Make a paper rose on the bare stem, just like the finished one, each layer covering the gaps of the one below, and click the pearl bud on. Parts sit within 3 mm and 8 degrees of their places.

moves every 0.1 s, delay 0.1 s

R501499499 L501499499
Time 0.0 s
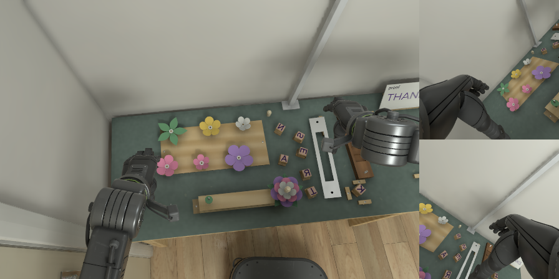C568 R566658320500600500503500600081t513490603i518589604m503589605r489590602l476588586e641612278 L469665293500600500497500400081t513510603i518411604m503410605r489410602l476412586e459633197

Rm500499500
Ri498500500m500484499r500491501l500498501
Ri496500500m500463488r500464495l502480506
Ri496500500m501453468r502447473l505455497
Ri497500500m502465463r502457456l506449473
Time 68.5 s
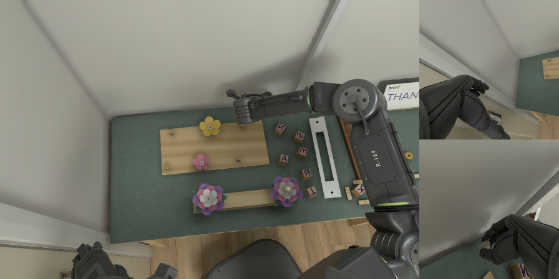C568 R542735375498598519581491558008t513528604i521550606m506549605r492534552l483533547e582651331 L458649250500600500577500437081t513510603i518411604m503410605r489410602l476412586e468606159

R501484500t502513496r500500498l500500498e500487498
Ri498493497r500500498e499494499
Rr500500498l500500498
Rt502513496
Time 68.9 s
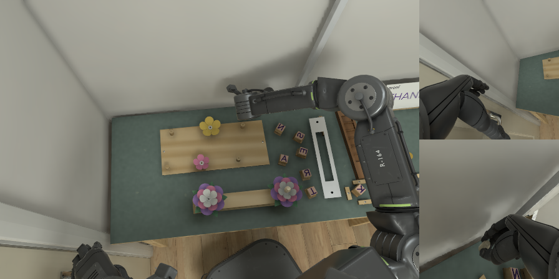C568 R542729375498598519581491558007t513528604i521549606m505547605r492534550l483533545e582646330 L458649250500600500577500437081t513510603i518411604m503410605r489410602l476412586e468606159

Rr499501498l500501499
Rt502514495i498492497
R501498499
R500492498500497500500r500501499l500501499
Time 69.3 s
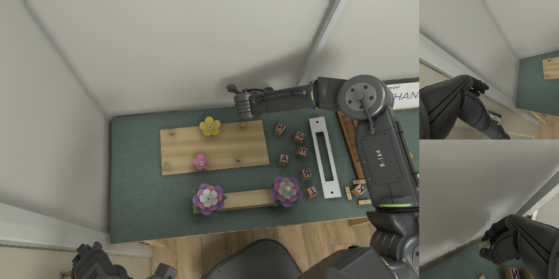C568 R542729375498598519581491557007t513529604i521550605m505547605r492534548l482534544e582646330 L458649250500600500577500437081t513510603i518411604m503410605r489410602l476412586e468606159

R498484496500494500500t502514495i498491497
R494474487500489500500r500501499
R489468476500485500500t502515495r500501500l500501500e506470493
R482465464500481499500e498458487
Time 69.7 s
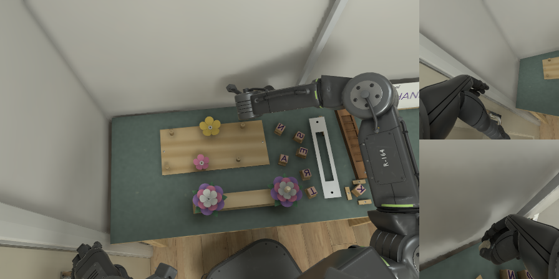C568 R541724373497598518578491562007t513529604i520550605m505548605r492535547l482535543e584643330 L458649250500600500577500437081t513510603i518411604m503410605r489410602l476412586e468606159

R477466455500479499500e492457484
R474471448500478499500e486457480
R473476445500477499500e486463480
R474480444499477499500e486470482
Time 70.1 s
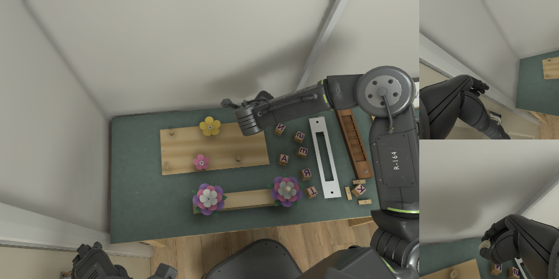C568 R534713360493598518561490579007t513529604i521550606m505548605r492536547l482535543e583629325 L458649250500600500577500437081t513510603i518411604m503410605r489410602l476412586e468606159

R474483443499477499500e487478485
R473487442499477499500e481478482
R471490442499477499500e474477477
R470492441499477499500i498490496e471480476
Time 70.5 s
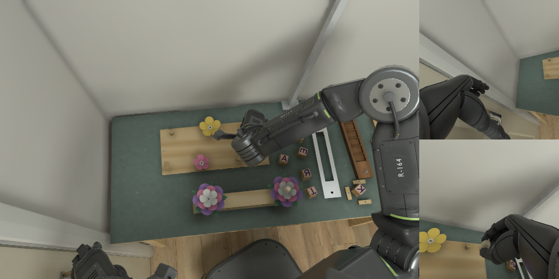C568 R524707340490598516537489592007t513529604i521550606m505548605r492536547l482535543e578619319 L458649250500600500577500437081t513510603i518411604m503410605r489410602l476412586e468606159

R469493441499477499500e472486479
R469494440499476499500e474491482
R470496441499476499500e473495482
R472499441499477499500e472498482
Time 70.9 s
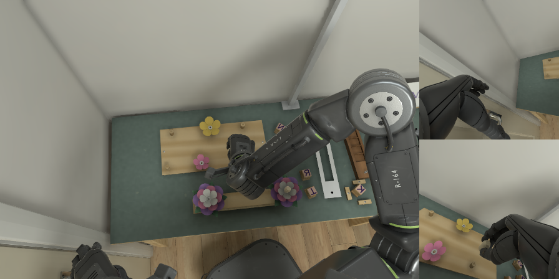C568 R513704320487598512510489599007t512529604i521550605m505548605r492536547l482535543e568613311 L458649250500600500577500437081t513510603i518411604m503410605r489410602l476412586e468606159

R475503444499478499500e472500483
R478506450499480500500
R482508458499483500500e478510493
R487511471499487500500e483515500
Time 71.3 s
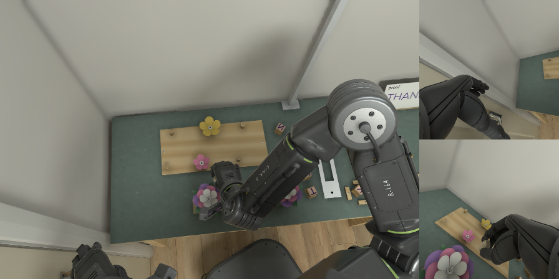C568 R504705301486599509484489598007t512529604i521550605m505548605r492536547l482535543e559613305 L458649250500600500577500437081t513510603i518411604m503410605r489410602l476412586e468606159

R492514482499491500500e488520508
R496514492e492521511
R499512496e495519511
R500507499500499501500e497512507
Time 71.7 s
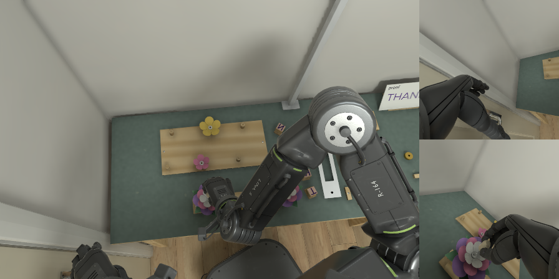C568 R500709294486599506472490595007t512529604i521550605m505548605r492536547l482535543e553618306 L458649250500600500577500437081t513510603i518411604m503410605r489410602l476412586e468606159

R501503499e499506504
Rt503515495i497489496
hold
hold
